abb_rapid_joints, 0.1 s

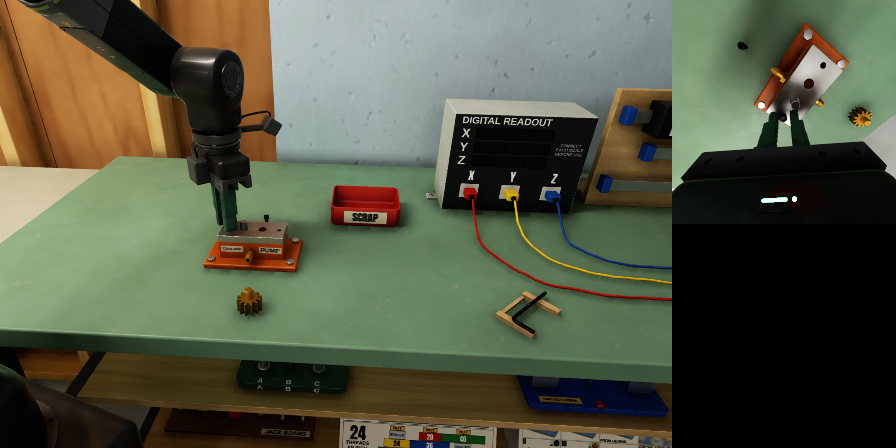R joints 1 26 102 0 53 31, 455 -74 67, -1 0 -100, -54 -84 0, 17. Torso joints 439. Camera -69 -455 415, 82 30 -49, 35 -94 2
MoveAbsJ [1.4,25.7,101.7,0.0,53.0,31.0], vmax, fine, tool0;
g_MoveTo 16.6;
Set_torso [439.3];

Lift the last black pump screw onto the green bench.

MoveAbsJ [1.3,25.7,101.7,0.0,53.0,31.0], vmax, fine, tool0;
g_MoveTo 13.6;
